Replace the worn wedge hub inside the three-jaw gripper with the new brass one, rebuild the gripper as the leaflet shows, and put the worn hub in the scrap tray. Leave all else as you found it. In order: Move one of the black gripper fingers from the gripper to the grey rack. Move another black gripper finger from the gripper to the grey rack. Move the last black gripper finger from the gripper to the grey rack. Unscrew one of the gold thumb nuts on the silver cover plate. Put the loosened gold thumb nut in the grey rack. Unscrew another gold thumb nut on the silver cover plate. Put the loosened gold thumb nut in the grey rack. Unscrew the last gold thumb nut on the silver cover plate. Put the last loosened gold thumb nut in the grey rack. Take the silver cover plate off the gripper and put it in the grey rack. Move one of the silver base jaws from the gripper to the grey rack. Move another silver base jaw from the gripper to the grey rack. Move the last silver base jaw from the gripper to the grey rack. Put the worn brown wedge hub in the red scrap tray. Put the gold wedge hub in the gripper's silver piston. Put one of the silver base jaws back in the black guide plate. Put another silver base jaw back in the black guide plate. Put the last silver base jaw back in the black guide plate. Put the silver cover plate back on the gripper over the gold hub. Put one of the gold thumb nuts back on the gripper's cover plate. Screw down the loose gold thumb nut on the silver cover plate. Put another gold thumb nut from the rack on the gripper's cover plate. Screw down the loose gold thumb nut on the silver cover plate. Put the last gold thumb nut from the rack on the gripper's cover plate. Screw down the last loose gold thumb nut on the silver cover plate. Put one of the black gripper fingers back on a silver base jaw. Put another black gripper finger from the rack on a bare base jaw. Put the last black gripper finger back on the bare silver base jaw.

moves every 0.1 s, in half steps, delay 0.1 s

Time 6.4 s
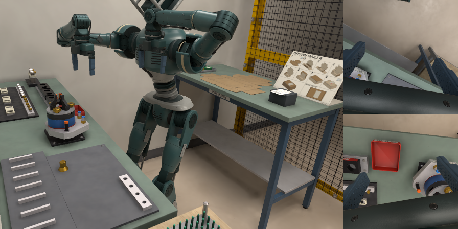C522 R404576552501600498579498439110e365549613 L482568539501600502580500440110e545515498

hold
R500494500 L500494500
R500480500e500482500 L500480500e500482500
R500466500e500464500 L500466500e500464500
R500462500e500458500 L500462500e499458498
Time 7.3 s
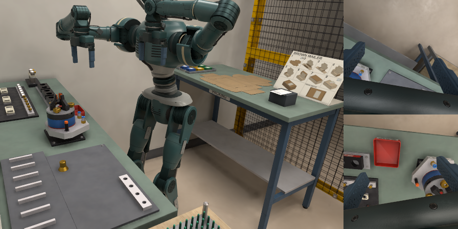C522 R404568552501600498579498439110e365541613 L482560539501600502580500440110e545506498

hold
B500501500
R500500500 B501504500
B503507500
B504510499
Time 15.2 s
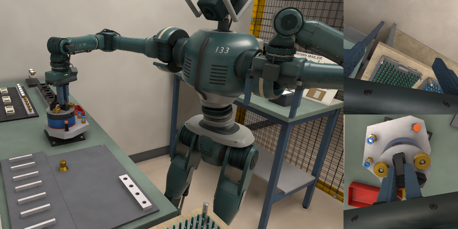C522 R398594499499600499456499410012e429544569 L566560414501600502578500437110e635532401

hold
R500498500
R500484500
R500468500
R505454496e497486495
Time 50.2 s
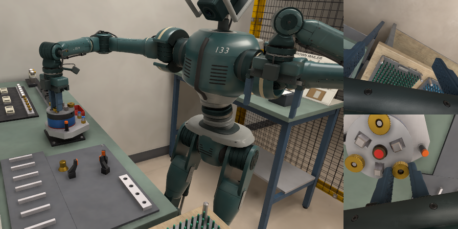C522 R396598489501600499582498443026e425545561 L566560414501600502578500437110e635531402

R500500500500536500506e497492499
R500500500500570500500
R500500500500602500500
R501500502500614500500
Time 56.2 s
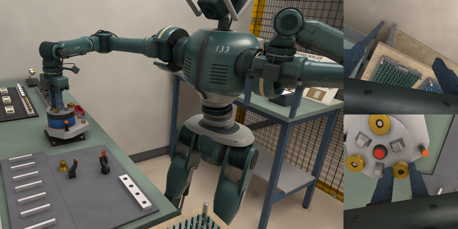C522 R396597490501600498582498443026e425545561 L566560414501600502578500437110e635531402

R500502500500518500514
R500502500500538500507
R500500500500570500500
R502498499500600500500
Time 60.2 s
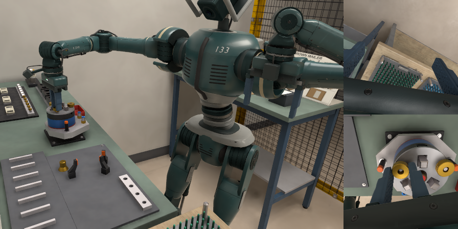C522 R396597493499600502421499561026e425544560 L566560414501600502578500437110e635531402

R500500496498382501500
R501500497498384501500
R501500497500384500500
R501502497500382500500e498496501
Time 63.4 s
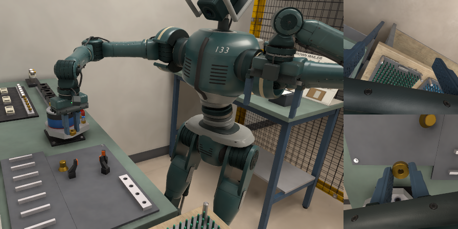C522 R419607460498600500426499433026e421549534 L566560414501600502578500437110e635531402

R542538449498588501500
R538542450500582500500
R536546454500574500500
R528552466500560500500
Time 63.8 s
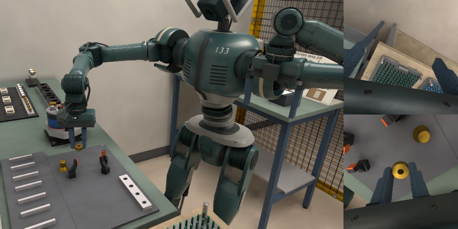C522 R428615450498600501400498494026e422553522 L566560414501600502578500437110e635531402

R520554477498544501500
R510542489498524501500
R503526496
R500512500
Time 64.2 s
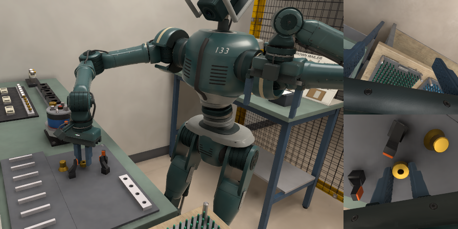C522 R433626445498600501404498528026e424559516 L566560414501600502578500437110e635531402

hold
hold
hold
R500500500
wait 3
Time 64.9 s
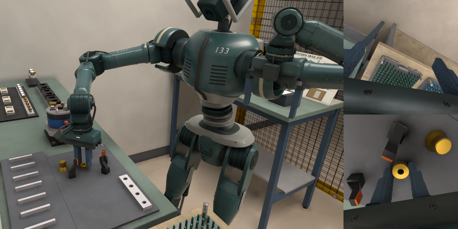C522 R433627444498600501404498528026e425560516 L566560414501600502578500437110e635531402

R500500500500500500515
R500500500500500500512
hold
hold
R500494500
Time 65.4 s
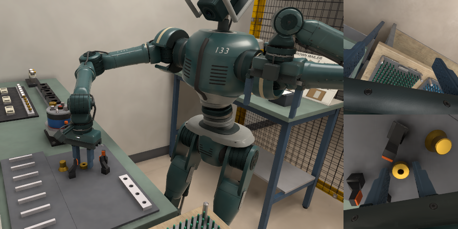C522 R433627444498600501404498528038e425560516 L566560414501600502578500437110e635531402

R500476500
R495456509500512500500
R486442531500536500500
R475436554500556500500
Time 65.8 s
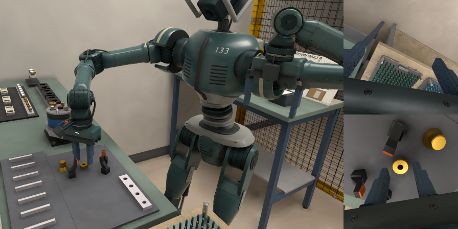C522 R433622445498600501405498531038e424558517 L566560414501600502578500437110e635531402

R467440574499570498500
R461448585501580497500
R458454587502586499500
R458456587500590500500
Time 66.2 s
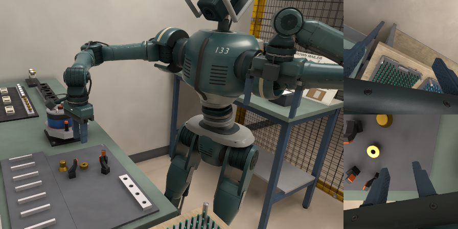C522 R427609461500600501433499574038e421552534 L566560414501600502578500437110e635531402

R457458590502594499500
R457460590502596499500
R459462591502594499500
R459462591502592499500
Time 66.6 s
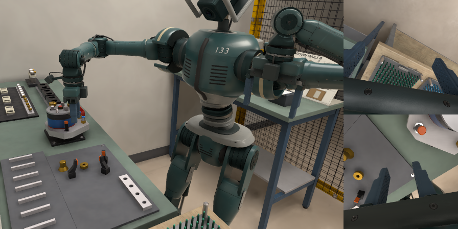C522 R419599480501600501497499600038e423548553 L566560414501600502578500437110e635531402

R459462591500588500500
R459468586500582500500
R461480576502574499500
R469500559502562499500
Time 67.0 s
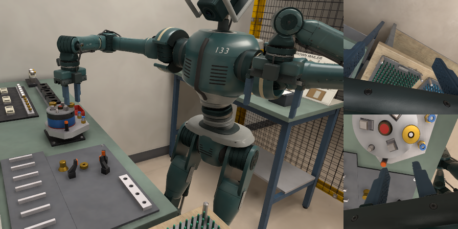C522 R410591498501600500560499580038e429545570 L566560414501600502578500437110e635531402

R482528537502540499500
R491542518501520502500
R496540506
R500528500500500500500
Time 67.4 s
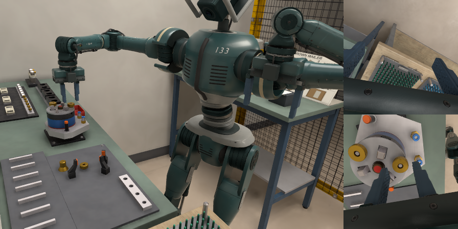C522 R406595507502600500583499555038e433545576 L566560414501600502578500437110e635531402

hold
hold
hold
R500500500500484500462
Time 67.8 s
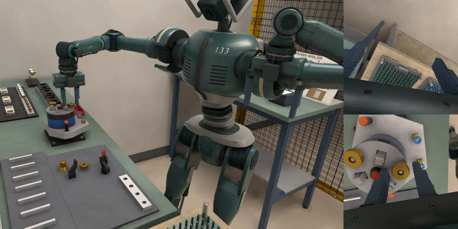C522 R406599507502600500583499555038e433545577 L566560414501600502578500437110e635531402

R500498500500464500500
R500498500500434500500
R500498500500406500500
R500498500500394500500
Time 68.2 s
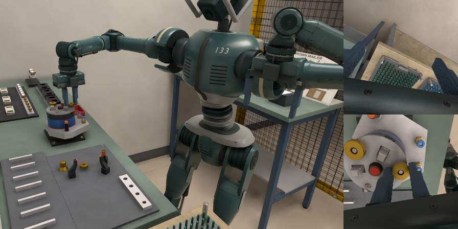C522 R406599507502600501564498576026e433545577 L566560414501600502578500437110e635531402

R500498500500392500500
R500498500500392500500
R500498500500392500500
R500498500500392500500
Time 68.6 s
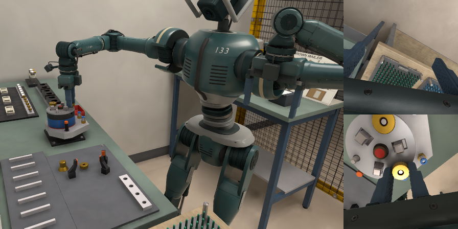C522 R405599509501600502489498599026e433545577 L566560414501600502578500437110e635531402

R500496500500392500500
R500496500500392500500
R500498500500392500500
R500498500500392500500
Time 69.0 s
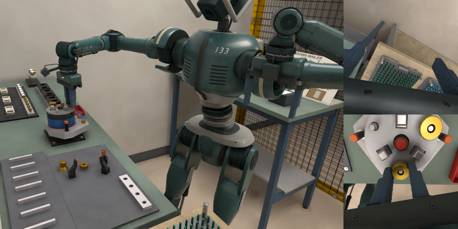C522 R403599509499600501420498560026e433545577 L566560414501600502578500437110e635531402

R500498500500390500500
R500496500500390500500
R500496500500392500500
R500496500500392500500
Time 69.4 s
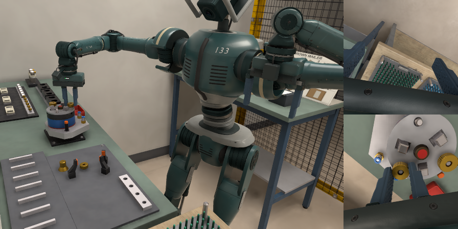C522 R402599508498600500402498481026e433545576 L566560414501600502578500437110e635531402

R500498500500392500500e499494503
R500498500500392500500
R500496500500392500500
R500496500500392500500
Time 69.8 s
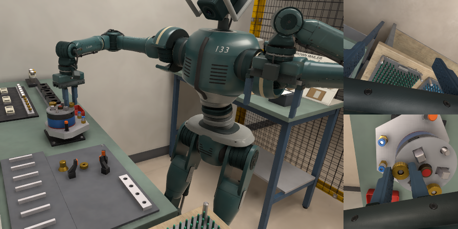C522 R402599507499600499447498415026e433545576 L566559414501600502578500437110e635531402

R500496500500392500500
R500498500500392500500
R500498500500392500500
R501498502500390500500
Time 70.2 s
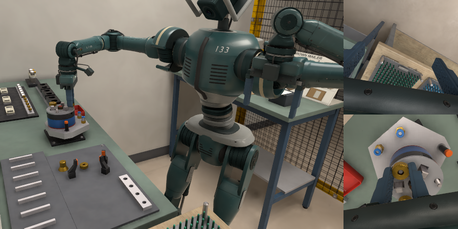C522 R403599506500600498526498403026e433545576 L566560414501600502578500437110e635531402

R501498502500398500500
R501498502500438500500
hold
hold
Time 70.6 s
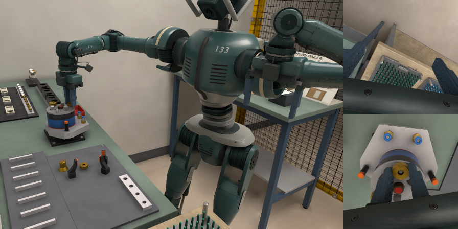C522 R404599505501600498581498441026e433545577 L566560414501600502578500437110e635531402

R501498502500500500500
hold
R501498502500502500515
R500496500500516500507
R500496500500536500500
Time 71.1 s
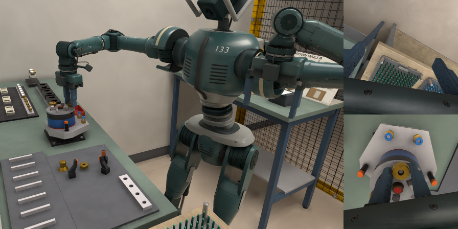C522 R404599505501600499582499442029e433545577 L566560414501600502578500437110e635531402

R502500499500566500500
R502502499500594500500
R500500500500606500500
R500500500500608500500
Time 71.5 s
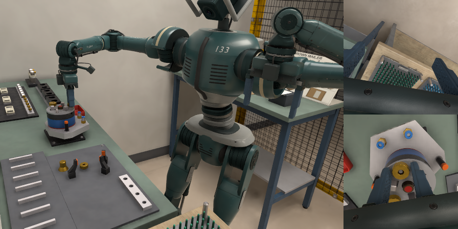C522 R403598506500600498536499407033e433545577 L566560414501600502578500437110e635531402

R500500500500608500500
R500500500500608500500
R500500500500608500500
R502500499498608501500
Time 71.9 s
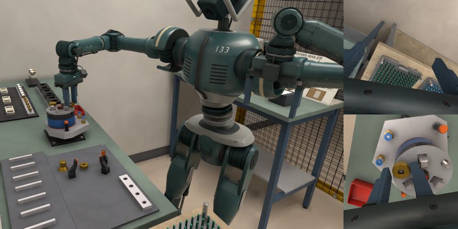C522 R402598507499600499457499410033e433545576 L566560414501600502578500437110e635531402

R502500499498608501500
R500500500500610500500
R498500501499610498500
R498500501500608500500
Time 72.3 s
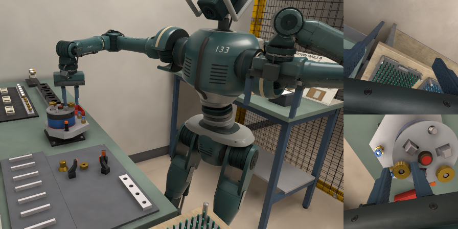C522 R402598508498600500404498472033e433545576 L566560414501600502578500437110e635531402

R500500500500608500500
R500500500500608500500
R500500500500608500500
R500500500500608500500
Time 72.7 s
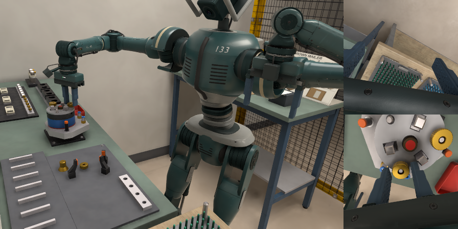C522 R403598509499600501414499551033e433545577 L566560414501600502578500437110e635531402

R500500500500608500500
R500500500500610500500
R500500500500608500500
R500500500500608500500
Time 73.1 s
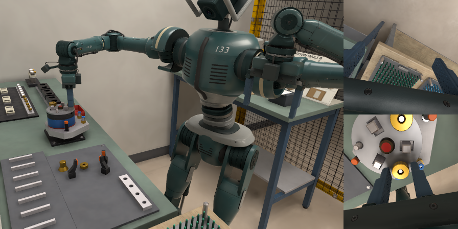C522 R405598509500600501480499598033e433546577 L566560414501600502578500437110e635531402

R500500500500608500500
R500500500500608500500
R500500500500608500500
R500500500500608500500
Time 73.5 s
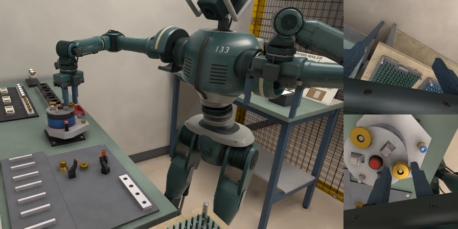C522 R406598508501600501558499581033e433546577 L566560414501600502578500437110e635531402

R500500500500608500500
R500500500500600500500
R500500500500562500500
hold
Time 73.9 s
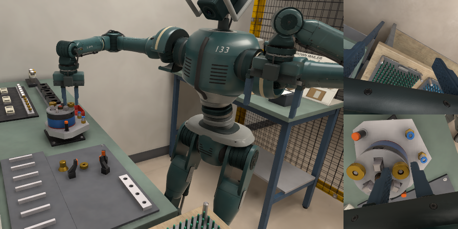C522 R405598506501600500598499520033e433546577 L566560414501600502578500437110e635531402

hold
R500500500499500498500
hold
hold
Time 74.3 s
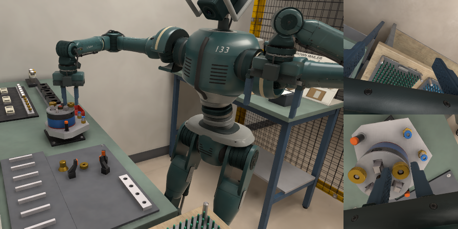C522 R405598506502600499599498516033e433546577 L566560414501600502578500437110e635531402

R500500500500484500468
R499500498500464500500
R499502498501434502500
R499502498501406502500
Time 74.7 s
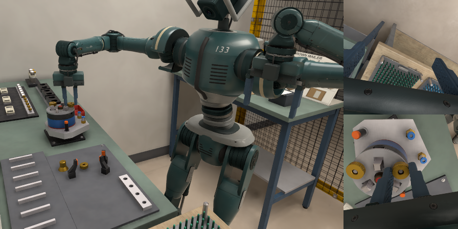C522 R405598507502600500594498534026e433546577 L566560414501600502578500437110e635531402

R499502498500394500500
R499502498500392500500
R499500498500392500500
R499500498500390500500
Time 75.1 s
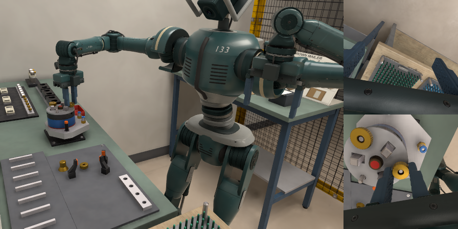C522 R405598508501600501541499591026e433546577 L566560414501600502578500437110e635531402

R499500498500390500500
R499500498500392500500
R500500500500392500500
R500500500500392500500
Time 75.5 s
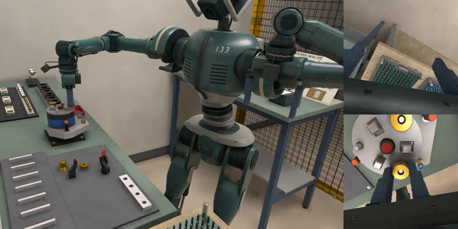C522 R404598509500600502461499592026e433546576 L566560414501600502578500437110e635531402

R500500500500392500500
R500500500500390500500
R500500500500392500500
R500500500500392500500
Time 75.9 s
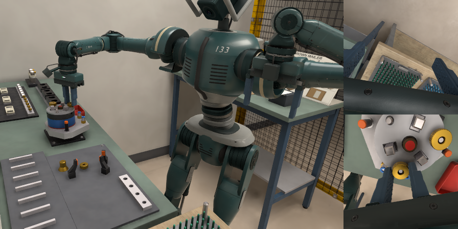C522 R403598509499600501406499533026e433546576 L566560414501600502578500437110e635531402

R498500501500392500500
R498500501500392500500
R498500501500392500500
R498500501500392500500
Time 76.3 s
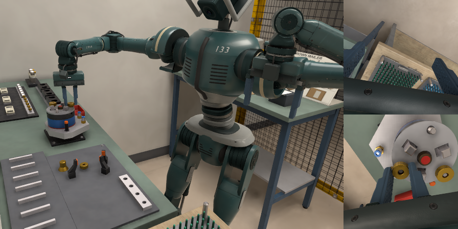C522 R402598508498600500412499453026e433547576 L566560414501600502578500437110e635531402

R498502501500392500500
R498502501500390500500
R498502501500392500500
R498502501500392500500
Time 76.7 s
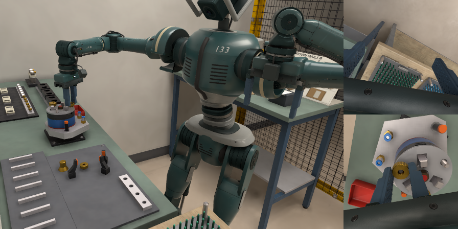C522 R402598506499600499475499403026e433547576 L566560414501600502578500437110e635531402

R498502501500392500500
R498502501500390500500
R497502499500390500500
R497502499500398500500
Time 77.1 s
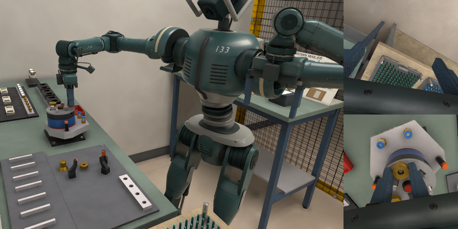C522 R403598505500600499554499416026e433547576 L566560414501600502578500437110e635531402

R497502499500438500500
R497502499500480500500
hold
hold
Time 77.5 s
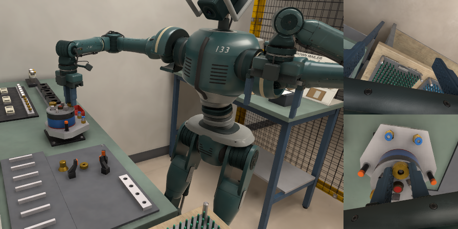C522 R404598506501600499582499442026e433547576 L566560414501600502578500437110e635531402

R500500500500516500515
R500500500500536500506
R500500500500568500500
R500500500500596500500
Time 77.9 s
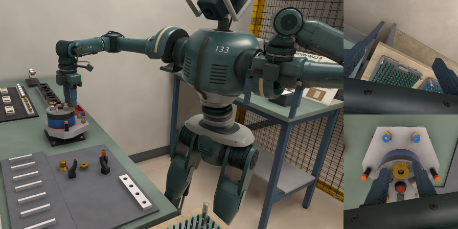C522 R404598505501600499569499427041e433547576 L566560414501600502578500437110e635531402

R502500499500606500500
R502500499500608500500
R500500500500608500500
R500500500500608500500
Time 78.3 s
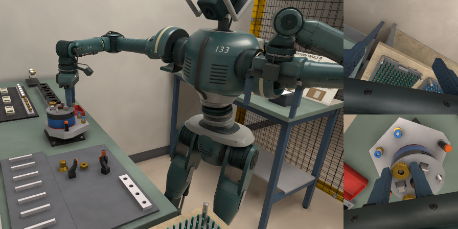C522 R402598506499600499495499400032e433547576 L566560414501600502578500437110e635531402

R500500500500608500500
R500500500500608500500
R500500500500608500500
R500500500500608500500
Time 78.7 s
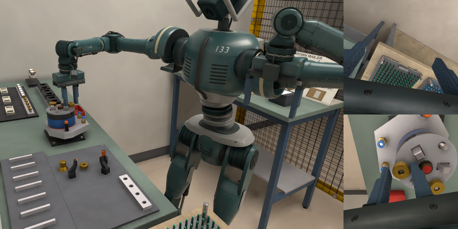C522 R402598507499600500430499428032e433547576 L566560414501600502578500437110e635531402

R500500500500608500500
R500500500501608502500
R500502500501610502500
R500502500500608500500
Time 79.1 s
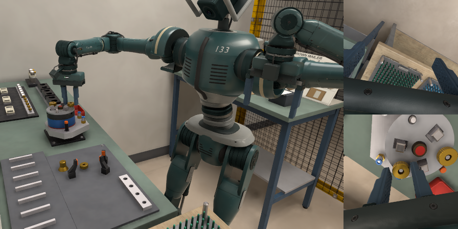C522 R403598509499600501401498513032e433547576 L566560414501600502578500437110e635531402

R500500500498608501500
R500498500500608500500
R500500500500608500500
R500500500500608500500
